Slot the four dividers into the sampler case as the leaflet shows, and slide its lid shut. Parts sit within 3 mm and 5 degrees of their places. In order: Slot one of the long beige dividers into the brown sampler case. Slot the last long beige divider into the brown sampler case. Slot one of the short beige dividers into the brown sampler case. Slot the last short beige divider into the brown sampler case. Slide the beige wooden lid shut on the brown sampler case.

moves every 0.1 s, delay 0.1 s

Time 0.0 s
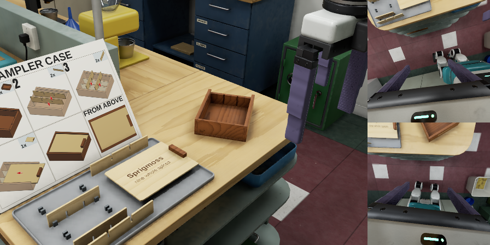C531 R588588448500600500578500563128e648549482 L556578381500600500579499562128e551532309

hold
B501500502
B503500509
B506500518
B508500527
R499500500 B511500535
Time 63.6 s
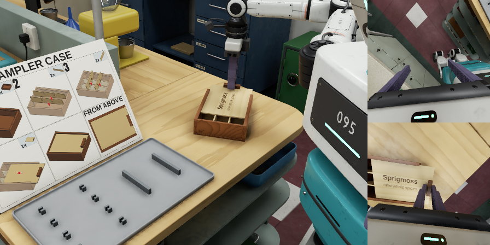C531 R544644546501600500526500597018e613574516 L557578312500600500479499598128e620532275

R494499475
R496499482
R497499489
R498500493
R498500494
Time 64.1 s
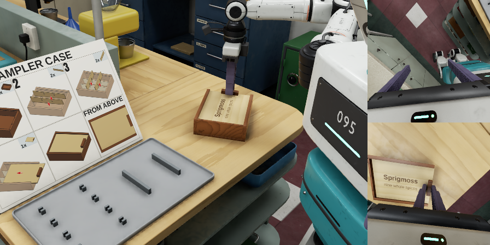C531 R542644536501600500526500597018e614574516 L557578312500600501479499598128e620532275

hold
hold
hold
R500493500500500500512
R500483499500500500540
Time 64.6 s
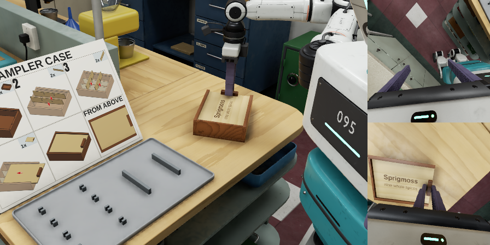C531 R541643534501600499526500597018e614574516 L557578312500600501479499598128e620532275

R503468495500500500540
R505456490500500500540
R508454482500500500540e507493495
R510459475500500500521e508495494
R509470478
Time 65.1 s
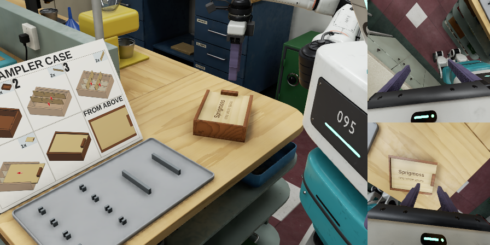C531 R544623528500600500526500597058e616570514 L557578312500600500479499598128e620531275

R507481485
R503492493
R501498498
hold
hold
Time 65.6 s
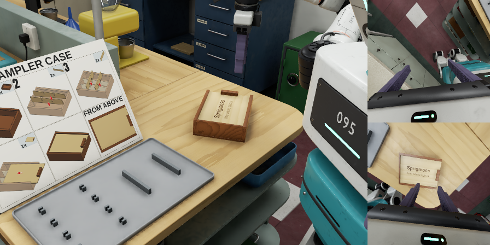C531 R546616523500600500526500597060e618568512 L557578312500600500479499598128e620532275

hold
hold
hold
hold
hold
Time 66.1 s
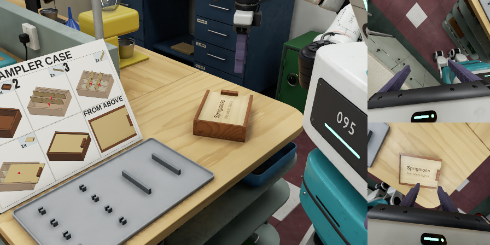C531 R546616523500600500526500597060e618568512 L557578312500600501479499598128e620532275

hold
hold
hold
hold
hold
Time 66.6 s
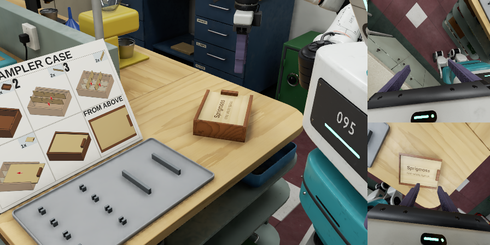C531 R546616523500600500526500597060e618568512 L557578312500600501479499598128e620532275

done
